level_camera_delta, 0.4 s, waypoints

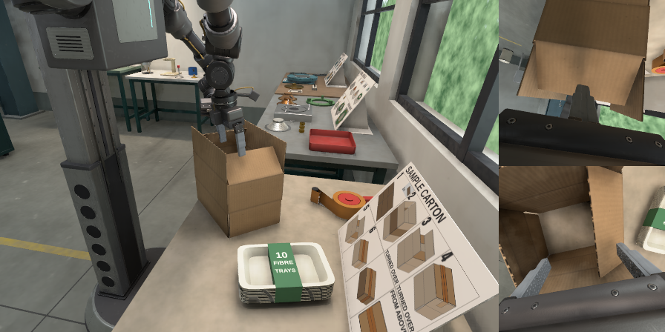R -47 322 780, 12 99 7, 51 0 -86, 110. L -97 328 940, 22 57 -79, 96 1 27, 0. Base. Camera 589, 1 45 89, 100 -2 0

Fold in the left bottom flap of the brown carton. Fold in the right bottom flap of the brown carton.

R500503499500500500500 L506513487500500500501 B500500500
